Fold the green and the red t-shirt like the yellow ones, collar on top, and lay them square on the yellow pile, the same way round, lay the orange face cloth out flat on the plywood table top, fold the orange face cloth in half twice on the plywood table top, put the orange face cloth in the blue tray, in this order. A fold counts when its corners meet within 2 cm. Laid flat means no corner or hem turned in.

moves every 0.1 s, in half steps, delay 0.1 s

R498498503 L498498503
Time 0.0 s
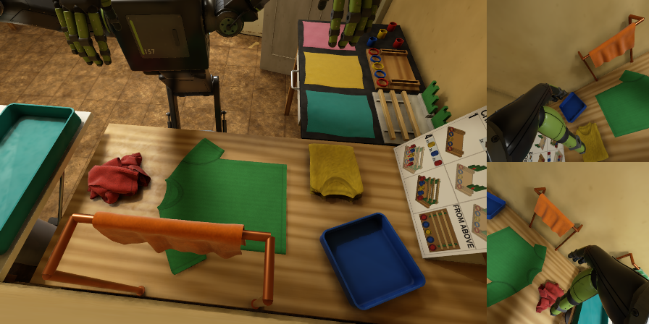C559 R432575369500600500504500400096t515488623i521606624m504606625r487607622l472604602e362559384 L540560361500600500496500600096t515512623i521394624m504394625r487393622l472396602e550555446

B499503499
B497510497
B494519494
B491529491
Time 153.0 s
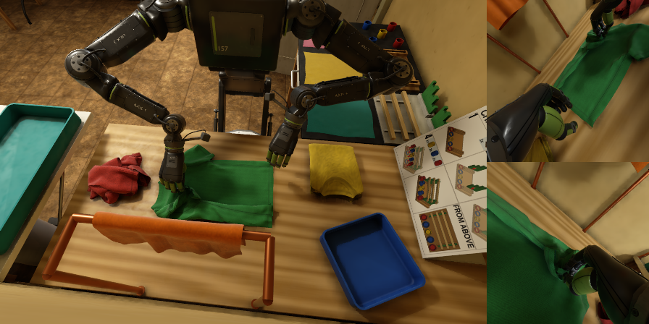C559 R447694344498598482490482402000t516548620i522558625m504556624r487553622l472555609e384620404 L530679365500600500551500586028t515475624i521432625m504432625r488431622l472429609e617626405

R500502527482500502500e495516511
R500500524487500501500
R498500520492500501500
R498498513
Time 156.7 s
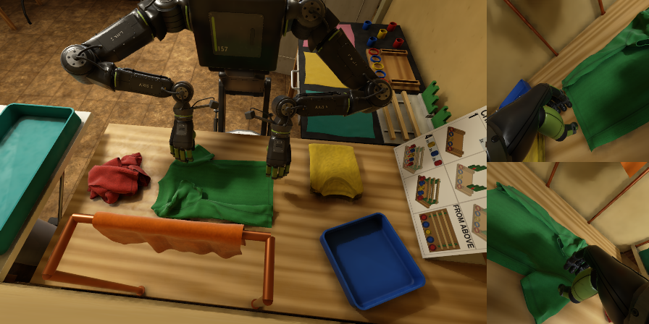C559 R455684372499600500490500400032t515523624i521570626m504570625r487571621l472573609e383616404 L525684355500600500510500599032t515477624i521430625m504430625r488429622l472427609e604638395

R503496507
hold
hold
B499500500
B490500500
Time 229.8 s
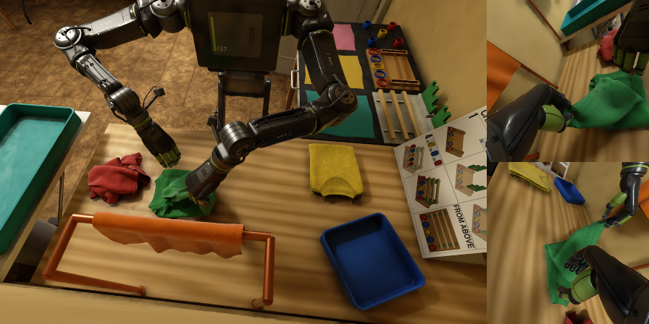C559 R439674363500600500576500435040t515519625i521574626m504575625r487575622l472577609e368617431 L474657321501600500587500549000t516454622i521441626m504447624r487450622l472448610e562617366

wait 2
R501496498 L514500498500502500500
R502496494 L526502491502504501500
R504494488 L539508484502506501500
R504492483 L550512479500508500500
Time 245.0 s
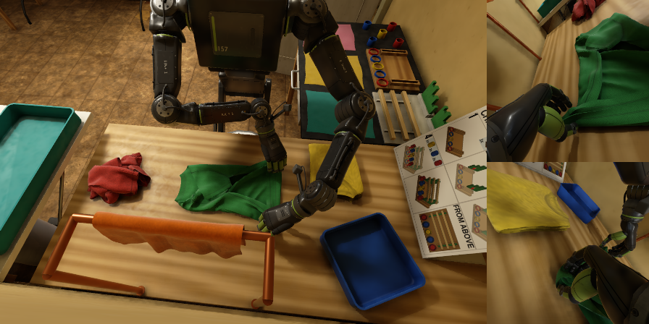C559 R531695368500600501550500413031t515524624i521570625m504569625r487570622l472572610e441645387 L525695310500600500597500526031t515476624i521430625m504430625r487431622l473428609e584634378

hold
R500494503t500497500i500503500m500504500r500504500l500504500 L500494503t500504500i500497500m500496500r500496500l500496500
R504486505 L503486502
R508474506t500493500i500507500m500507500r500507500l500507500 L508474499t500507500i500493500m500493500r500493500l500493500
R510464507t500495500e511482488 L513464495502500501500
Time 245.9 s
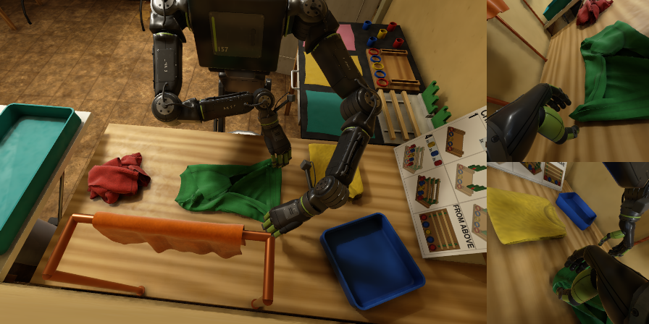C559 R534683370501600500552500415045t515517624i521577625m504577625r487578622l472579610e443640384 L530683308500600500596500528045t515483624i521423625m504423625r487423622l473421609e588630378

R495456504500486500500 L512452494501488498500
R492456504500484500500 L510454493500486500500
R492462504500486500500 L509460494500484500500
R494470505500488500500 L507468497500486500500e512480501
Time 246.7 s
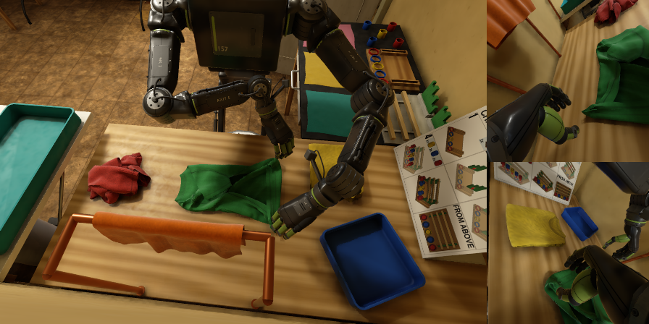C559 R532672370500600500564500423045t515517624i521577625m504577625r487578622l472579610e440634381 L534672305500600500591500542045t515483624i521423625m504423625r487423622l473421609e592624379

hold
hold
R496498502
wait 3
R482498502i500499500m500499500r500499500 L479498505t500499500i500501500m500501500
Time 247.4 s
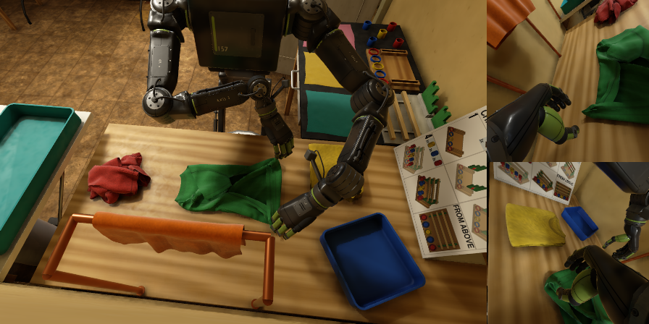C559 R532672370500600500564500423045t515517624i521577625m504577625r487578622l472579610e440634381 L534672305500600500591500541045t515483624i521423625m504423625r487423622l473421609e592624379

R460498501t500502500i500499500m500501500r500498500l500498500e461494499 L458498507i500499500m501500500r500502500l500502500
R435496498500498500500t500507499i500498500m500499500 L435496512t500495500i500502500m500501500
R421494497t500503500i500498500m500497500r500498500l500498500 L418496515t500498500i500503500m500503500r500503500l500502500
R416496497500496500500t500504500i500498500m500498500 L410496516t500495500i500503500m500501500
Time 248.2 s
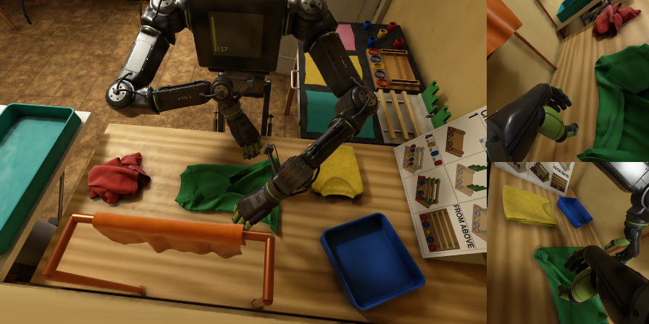C559 R501671369500600500567500426036t515522624i521573625m504574625r487574622l472576610e408631388 L502672311500600500592500540036t515477624i521427625m504426625r487426622l472424609e578625372

R407498495500494500500t500499500i500499500 L409496524500502500500t500501500i500499500m500499500e444500482
R407498495500494500500 L409498524499502502500t500496500i500501500m500501500e443498484
R410500492500496500500 L411502525499504502500t500502500
R411504490499494502500 L414504527500504500500
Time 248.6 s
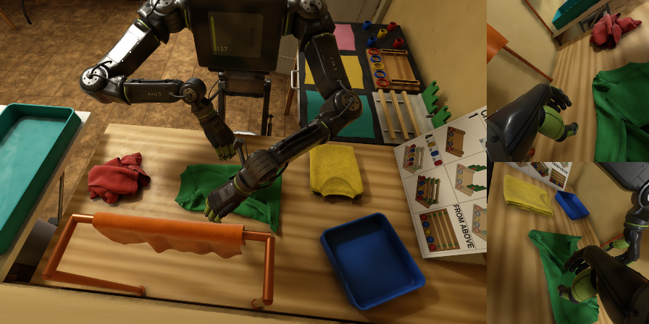C559 R481672367500600500570500428036t515522624i521572625m504573625r487573622l472575610e389626400 L482672316500600500592500538034t515476624i521427625m504427625r487427622l472425609e566625369

R414510490500492500500e436470562 L419508528500504500500
R417514489502492501500 L421514527499506502500
R417520489502494501500 L421522527499506502500
R423534491500494500500 L427532526500506500500
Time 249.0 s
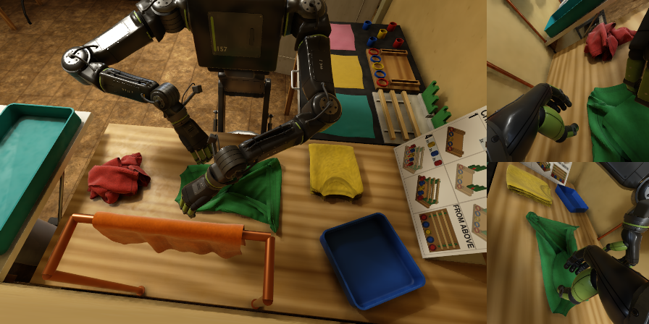C559 R462675365500600500574500433036t515521624i521572625m504573625r487573622l472575610e376621414 L464676322500600500594500535036t515479624i521428625m504428625r487427622l472425609e552627368

R431548493500494500500 L435542525500506500500
R453562493 L452558519
R476574495 L472570512
R491568499 L491562506e476524513
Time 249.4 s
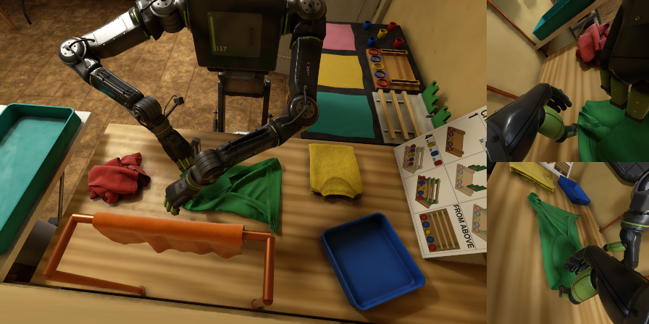C559 R451689363500600501576500435036t515521624i521572625m504573625r487573622l472575610e373623422 L452688326500600501595500532036t515479624i521428625m504428625r487427622l472425609e540633371

R499550502 L499544502
R500524503 L502522501
hold
R502498504
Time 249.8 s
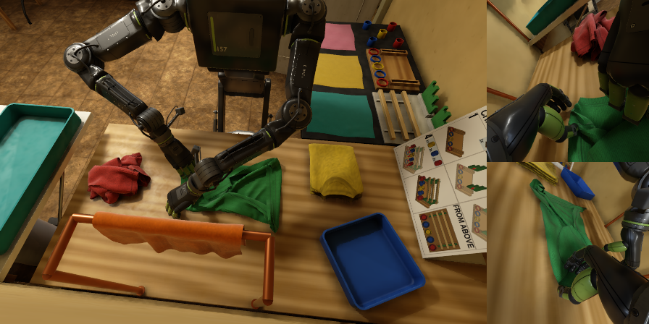C559 R450696363500600500576500435036t515521624i521572625m504573625r487573622l472575610e373626422 L452695326500600501595500532036t515479624i521428625m504428625r487427622l472425609e538635372

hold
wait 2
R504496501 L504498501
R506496499 L506498502
hold
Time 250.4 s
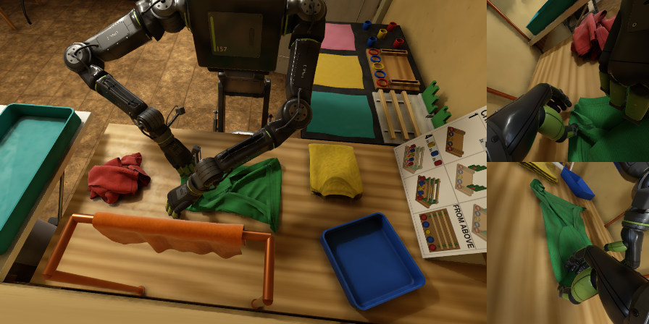C559 R451695363500600500576500435036t515521624i521572625m504573625r487573622l472575610e373626422 L452695326500600500595500532036t515479624i521428625m504428625r487427622l472425609e539635372

hold
L502496501
hold
L502498501
R503502502 L503502502
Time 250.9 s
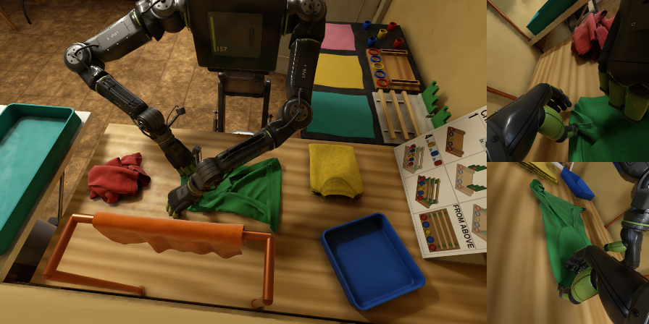C559 R451695363500600500576500435036t515521624i521572625m504573625r487573622l472575610e374626422 L452695326500600500595500532036t515479624i521428625m504428625r487427622l472425609e539635372

R503504502 L502504504
R503504502 L503504502
R502504501 L502504501
R502506501 L502504501
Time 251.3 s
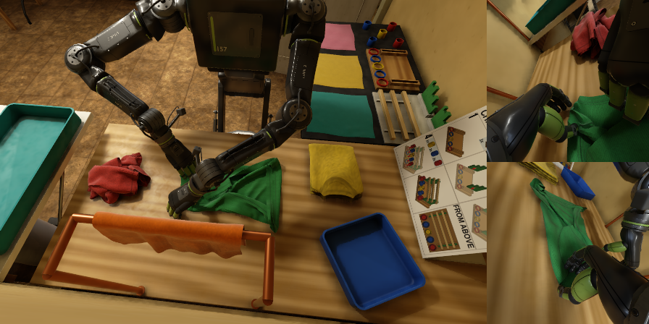C559 R451697363500600500576500435036t515521624i521572625m504573625r487573622l472575610e374626421 L452696326500600501595500532036t515479624i521428625m504428625r487427622l472425609e539636372

R502506501 L500504503
R502504501 L502504504
R500504503i500501500 L502504504
R500504503 L503504502
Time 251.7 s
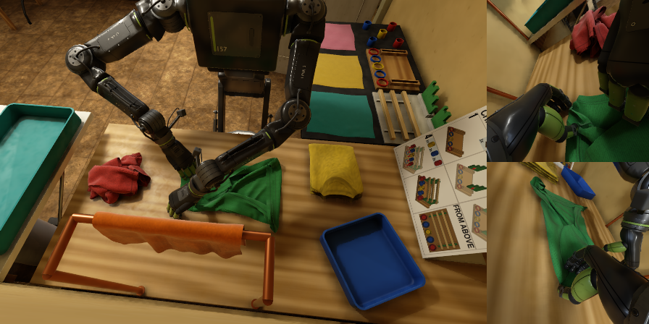C559 R451698363500600500576500435036t515521624i521571625m504573625r487573622l472575610e374627421 L452698326500600501595500532036t515479624i521428625m504428625r487427622l472425609e538636373

R500504503t500501500i500500501r500494500l501494500 L502504501t500498500r500506500l500506500
Rt501507499i500497500m500499500 L502504501t501489499i500504500m500502500
Rt500502500i500501500m500500501r500496500 L502504501t502481496i500509499m500505499
Rt500509499i500496499m500497500r500498500l500498499 Lt502477494i500511498m500506499
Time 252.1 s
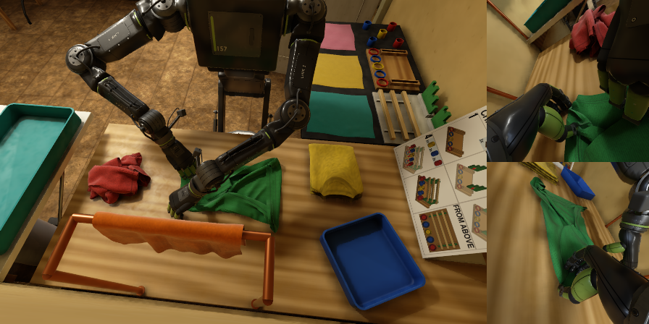C559 R451698363501600500576499435031t516525624i521571625m504572625r487568622l473570610e374627421 L452698326500600500595500532026t515472623i521432625m504430625r487432622l472430609e538636373

R500506503t499501500i500497500m500496500r500500499 L500504503t502478493i500512497m500508498r500503500l500503500
Rt500506499i500496500m500498500r500499500l500499500 L500502503t501488496m500506499r500504500l500504500
Rt501515496i500491499m500495499r500498500l500498500 Lt500498500i500504500r500505500l500505500
Rt502521493i500488497m500494498r500497500 L503500502t499504503i500501501m500501501r500504500l500504500
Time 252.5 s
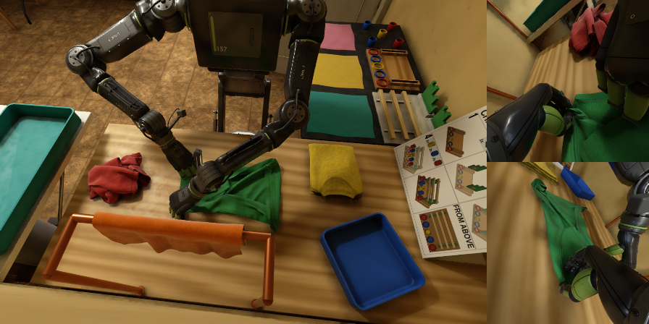C559 R451698363501600500576499435021t515532623i521567625m504569625r487567622l473568609e374627421 L452699326500600501595500532003t517456619i521439623m504437623r487436622l472434609e537637373

Rt501515496i500491498m500495499r500497500l500497500 L503502502t499506503i500500501r500504500l500504500
Rt500503500i500496499r500497500l500497500 L503504502t499507503r500503500l500503500
Rt500494503i500500501m500500501r500497500l500496500 Lt499507503m500501501r500503500l500503500
R500504503t500492503i500501501r500497500 Lt499508503i500499501
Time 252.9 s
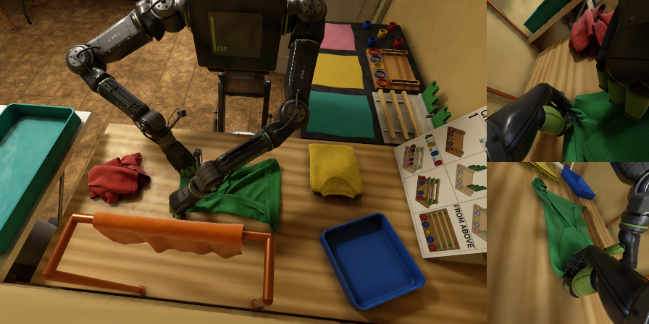C559 R451698363501600500576499435004t516543620i521561623m504564624r487563622l473565609e374627421 L452699326499600500595501532005t516458621i521439624m504437624r487440622l472438609e537637373

R500506503t499493503r500497500l500497500 L504506501t499509503l500502500
R499506504t499494502i500502501m500500501 Lr500502500
Lr500501500
Rt500496501r500501500l500501500 L506506502t499509503i500498500m500499500r500498500l500498500
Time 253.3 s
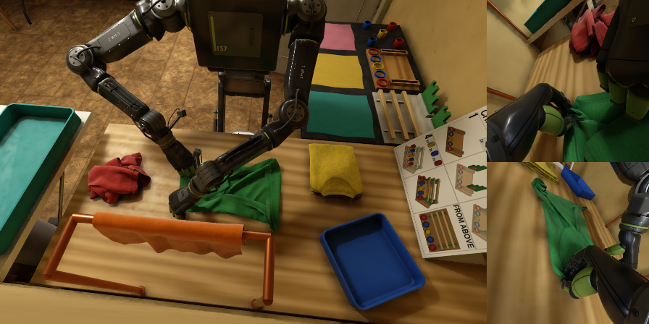C559 R451698363501600500576499435012t515535623i521561624m504564625r487560622l473562609e374627421 L452699326499600500595501532006t516460621i521439625m504438625r487442622l472440609e537637373

Rt500495501i500503501m500501500r500504500l500504500 Lt499510503i500497500m500498500r500494500l500494500
Rt500494501i500504501r500505500l500505500 Lt499511503m500497500r500493500l500493500
Rm500501501 Lt499512503
Ri500505502m500501501 Lt499513503
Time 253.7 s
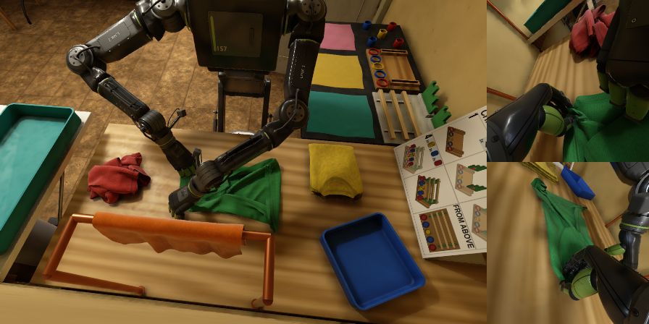C559 R451698363501600500576499435018t515530624i521561624m504564624r487564622l472566609e374627421 L452698326499600500595501532012t516462622i521436625m504436625r487436622l472434609e537637373

R500504503t500502500m500501501r500496500l500496500 L507506500t500506502r500505500l500505500
Rt501510498i500500501m500499500 Lt500499501i500502500m500502500
R500506503t501517496i500496499m500497499 Lt501493498i500505498m500503499
Rt501516495i500495498m500496499r500498500l500498500 L506506502t501490497i500507498m500504499
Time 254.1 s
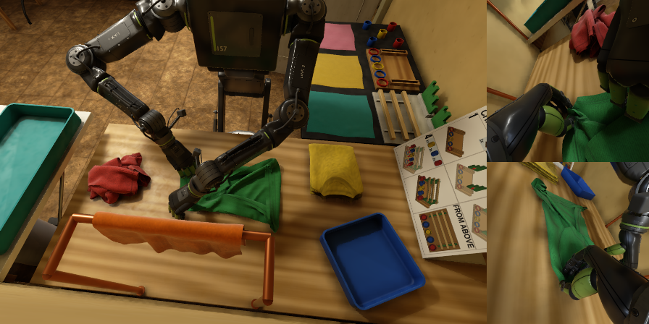C559 R451698363501600500576499435009t516537623i521560624m504563625r487561622l472563609e374627421 L452698326500600500595500532010t516462623i521438625m504437625r487440622l472438609e537637373

Rt502516494i500492498m500495499r500498500l500498500 Lt501486494i500509497m500505498l501501500
Rt501512495i500493498m500496499r500498500l500498500 Lt501484494i499509498m500505499
Rt502516493i500490497m500495499r500498500 Lt502483492i499510497m500505498r500501500
Rt502517492i499488496m500495498r500498500l500498500 Lt502482491i499511496l500501500
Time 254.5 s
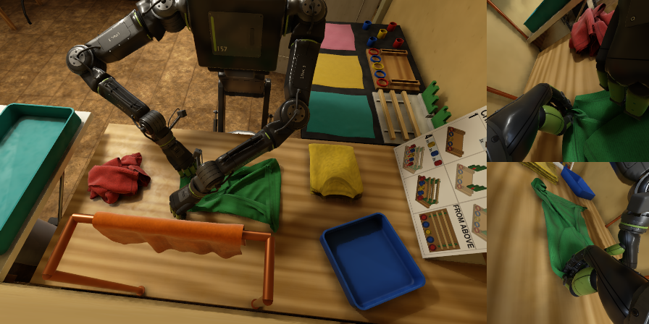C559 R451698363501600500576499435000t516546620i521559624m504558624r487559622l472561609e374627421 L452699326500600500595500532001t516456621i521441624m504441624r487441622l473439609e537637373

Rt503517491i499487495r500498500l500498500 Lt502481491i500513495m500505498r500502500l500502500
Rt503517491i499486495m500496498r500498500l500498500 L503504502
Rr500498500l500498500 Lt502481491m501505498r500502500
Lt502480491i499514495m501506498l500501500
Rt503517492i499485495
hold
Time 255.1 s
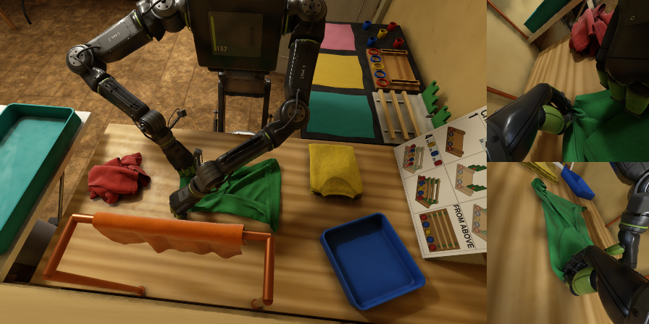C559 R451698363501600500576499435000t515547620i521559625m504556623r487556622l472557609e374627421 L452699326499600500595500532000t517455621i521440625m504441624r487444622l473442609e537637373

Rm501497499r500499500 L502506501t502480490i499515495m500507498r500501500l500501500
Rt503518491i499484494m501496499l500499500
Li499516494r500501500l500501500
R500504503r500499500 L503504502t502479490m500507497r500501500l500501500
R502498504i500483494l500499500 L506496502i499516494r500501500l500501500
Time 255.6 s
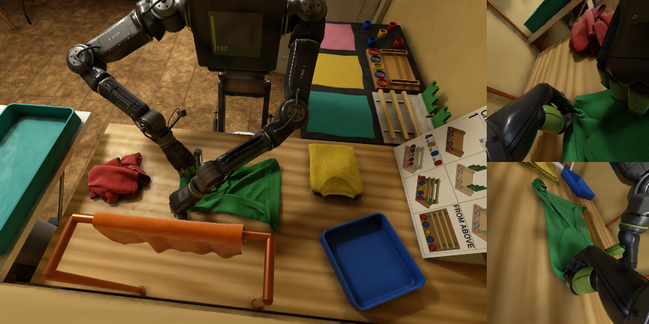C559 R451698363501600500576499435000t515548620i520560625m505553622r487555622l472557609e374627421 L452699326499600500595500532000t517456621i521440625m504442625r487445622l472443609e537637373

R505490503500498503500 L507486500
R509478504t504518491 L507474500498502499500t502478489m501508497r500501500l500501500
R513468502t504519490m500497499r500499500 L509464501i499517494
R512466504 L510460503r500501500
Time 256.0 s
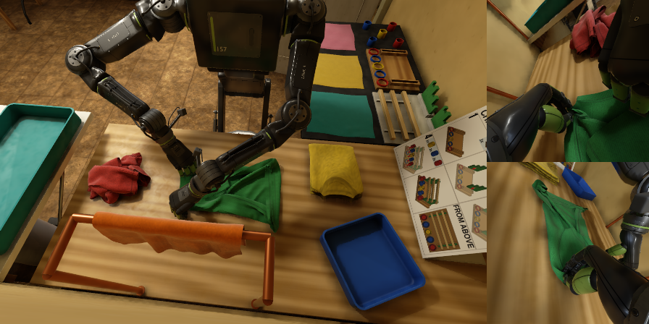C559 R452695363500600500576500435000t515548621i521559625m505553622r487554622l472556609e374626421 L453695325500600500595500531000t517454621i522439625m504445624r487446622l472444609e540635372

R512466504i499483493l501499500 L509462501i498518493l500501500
R512466501 L506464502r500501500
R512470501 L508468503i498519493
R510476503502500501500 L508474503
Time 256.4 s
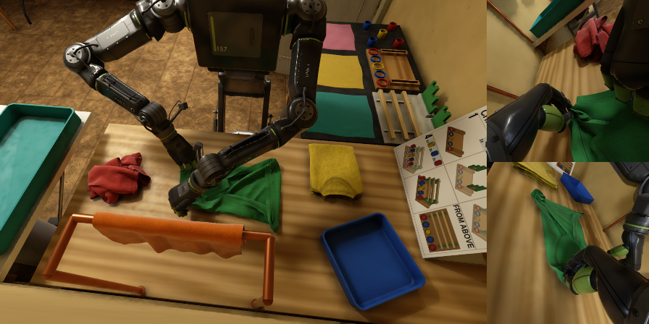C559 R454688363500600500576500435000t515548621i521559625m504553622r487553622l473555609e374624420 L455688326500600500595500531000t516454621i520439626m504446623r487447622l472445609e543632370

R508482503 L506480502
Lm500504499l500501500
Lt503479489
Lr500501500
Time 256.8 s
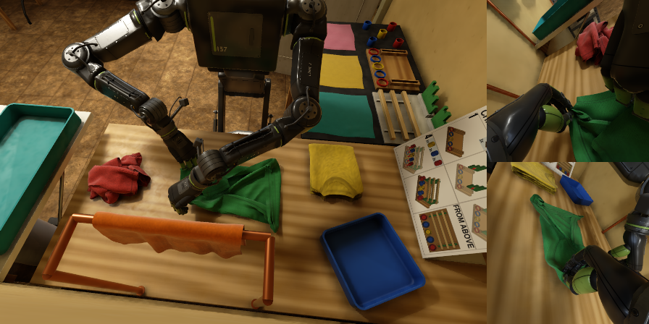C559 R455685364499600501576501435000t515548621i521559625m504553622r487553622l473555609e374624419 L455685326500600500595500531000t516454621i521439626m504447623r487447622l472445609e544631370

Lm501504498
Lt503478489
R502496501
R508484499498500499500 L509484501
R517466497497500498500 L516468502499500502500i499520493l500501500
R527446497495500497500 L526446499497500505500m500505498r500501500
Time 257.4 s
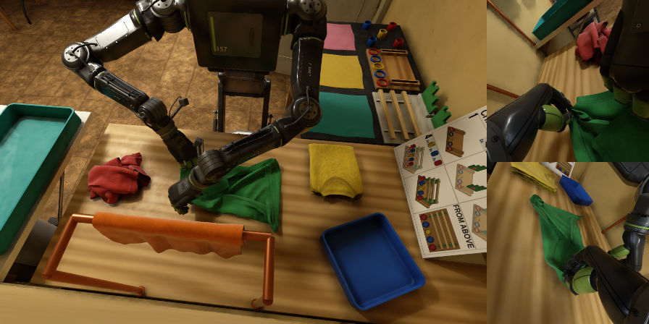C559 R456683363500600500576500435000t515548621i521559625m504553622r487553622l473555609e374623418 L456683325500600500595500531000t516453622i521439626m504446624r487448622l472446609e546630369

R536428498495500497500 L534430497497500508500e544474490
R538418498495500494500 L540422496499498509500i500521492e549468491
R540418499493500493500 L543424499499500509500t503477488
R543422499493500493500 L542426500497500508500m501505497
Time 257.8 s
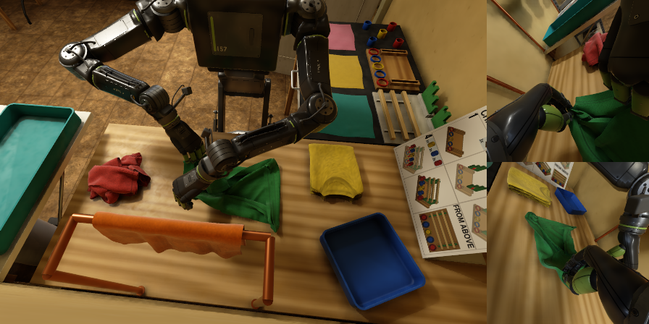C559 R463668362504600496576494435000t515548621i521559625m504553622r487553622l473555609e376619414 L463668324494600498595506532000t516454622i522440626m504447624r487449622l472447609e557625367

R547426497493500493500 L544426500497500508500l500501500
R547426497493500493500e518476464 L546424498497500510500m500502499r500501500
R546426494494500491500 L548426498497500510500
R550428496493498490500 L551428497497500510500
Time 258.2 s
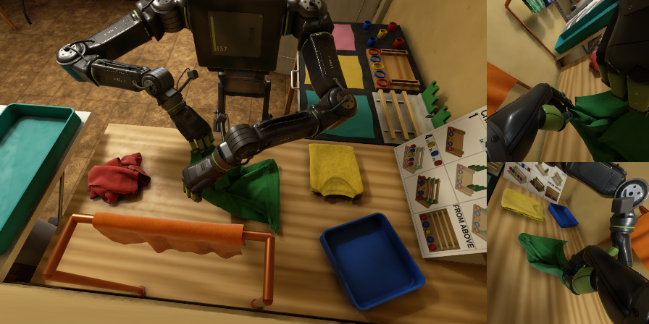C559 R473652360510599491575486436000t515548621i521560625m504553622r487553622l473555609e380615407 L472652324487599495594514532000t515451621i524440627m504450622r487449622l472447609e568620368

R554428497491498489500 L553428494496502512500
R556432498490500490500 L555432495495502514500e546484511
R556432498490500490500 L556432498495502514500e551480514
R556434498491498489500 L557432496495502514500e544486514
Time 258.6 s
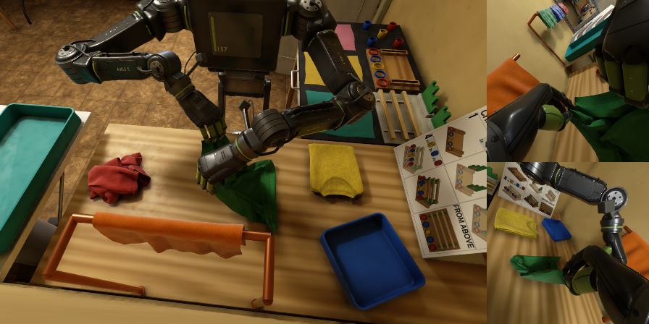C559 R485637359517597484574477437000t515548621i521560625m504553622r487553622l473555609e386611398 L483637322478597492592523530000t515451621i524440627m504450622r487450622l472448609e579616370

R551434497491498489500 L556434494497502515500e538492515
R551434497489498487500 L555438495497502515500
R553438498489498487500 L554438497495502514500
R554438500491498489500 L554436497496502512500
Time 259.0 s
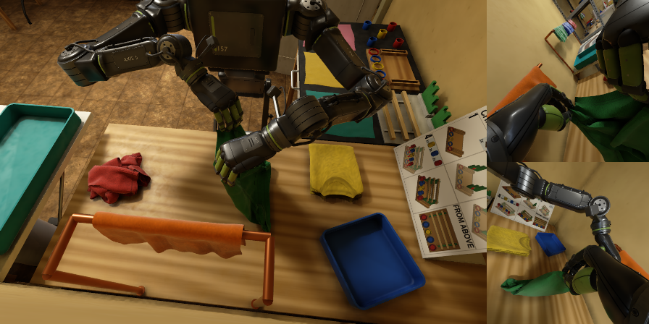C559 R497623358526594478573466441000t515548621i521560625m504553622r487553622l473555609e394606391 L495623320467594489590535528000t515450621i524439627m504450622r487450622l472448609e588615374

R556434498491498489500 L557432496496502512500
R556432498491496489500 L558432497496502512500
R553434498493498490500 L557432499496502512500
R553438498493498490500 L557432499497502510500
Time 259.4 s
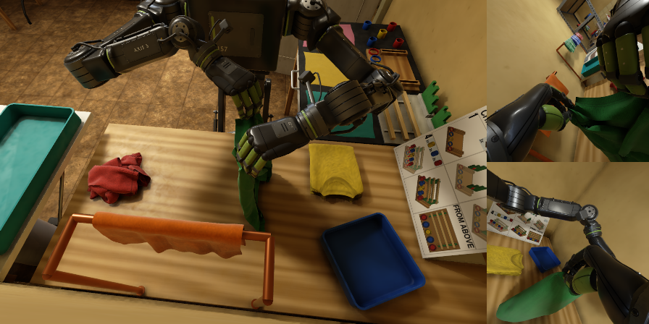C559 R509608356534590473571456445000t515548620i521560625m504553623r487553622l473555609e405601384 L508609319458590487586544526000t515450621i524439627m504450622r487450622l472448609e594612377

R556436498493496490500e550468479 L554434500497502510500
R556436498493496490500e550466482 L554434497497502510500
R555434495494498491500 L554436497499502509500
R555434495494498491500i499482493 L557436496499502509500
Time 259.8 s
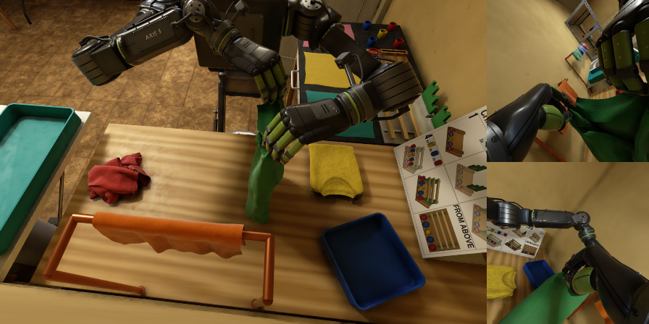C559 R522595355541586469569449448000t515548620i521560625m504553623r487553622l473555609e416594380 L520594318451586486583551523000t515450621i524439627m504450622r487450622l472448609e597608379

R556434498493496493500 L557438496497502508500e506472502
R546444501493496493500 L546448498497502508500e507476505
R532460503 L533462502498502506500
R514476500498500496500 L516476502
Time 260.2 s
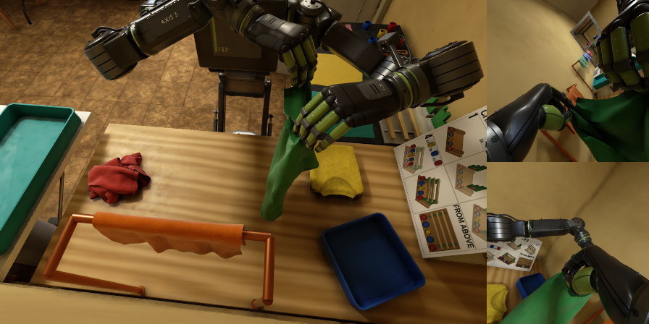C559 R534582354545583467567444452000t515548620i521559625m504553623r487553622l473555609e426587378 L531583317445582485580557521000t515450621i524439627m504450622r487450622l472448609e599603380

hold
R496496502
L498498503
hold
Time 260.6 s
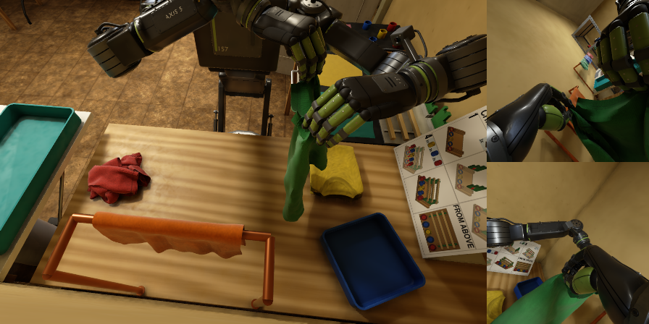C559 R535580353546582466567443452000t515548620i521559625m504553623r487553622l473555609e427587378 L533581316445582486579557521000t515450621i524439627m504450622r487450622l472448609e598603379

hold
L497498505
R495498507 L494498505
R494498505
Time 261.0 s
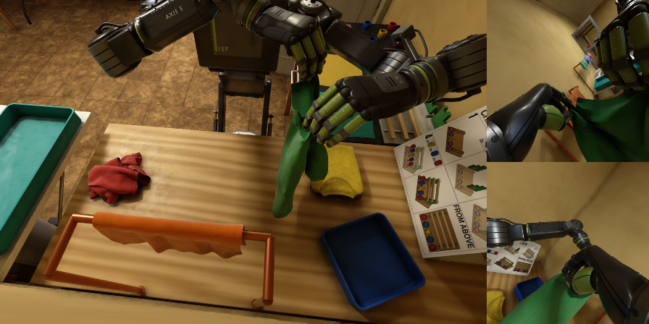C559 R535580354546582466567443452000t515548620i521559625m504553623r487553622l473555609e427587378 L533581317445582485579557521000t515450621i524439627m504450622r487450622l472448609e599603380

hold
hold
hold
hold
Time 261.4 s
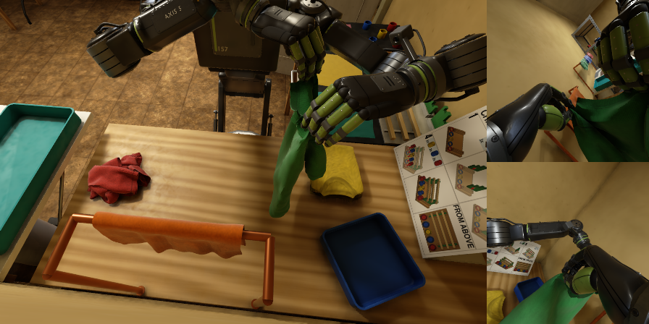C559 R535580354546582466567443452000t515548620i521559625m504553623r487553622l473555609e426587378 L532581317445582485579557521000t515450621i524439627m504450622r487450622l472448609e599603380

hold
hold
hold
hold
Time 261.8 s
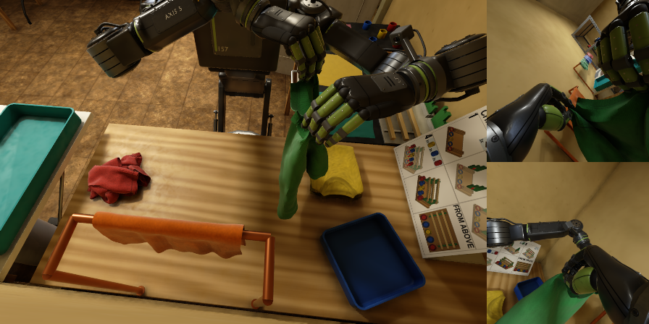C559 R535580354546582466567443452000t515548620i521559625m504553623r487553622l473555609e426587378 L533581317445582485579557521000t515450621i524439627m504450622r487450622l472448609e599603380

hold
hold
hold
hold
